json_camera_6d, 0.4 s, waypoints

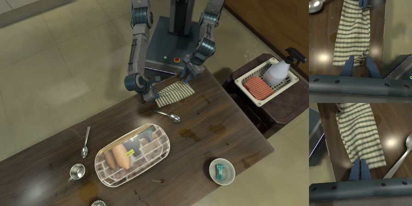R 13 -39 1015, 50 25 83, 28 86 -43, 3. L 161 -134 1020, -34 58 74, -49 -78 39, 30. Camera 1418, -3 -43 -90
{"right": {"position": [0.013, -0.039, 1.015], "rotation": [0.821, -0.446, -0.356, 0.281, 0.859, -0.427], "gripper": 0.003}, "left": {"position": [0.161, -0.134, 1.020], "rotation": [-0.804, 0.227, -0.549, -0.486, -0.783, 0.387], "gripper": 0.030}}

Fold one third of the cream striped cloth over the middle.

{"right": {"position": [0.013, -0.039, 1.016], "rotation": [0.823, -0.443, -0.356, 0.280, 0.861, -0.425], "gripper": 0.003}, "left": {"position": [0.167, -0.138, 1.020], "rotation": [-0.894, -0.018, -0.448, -0.193, -0.887, 0.420], "gripper": 0.027}}
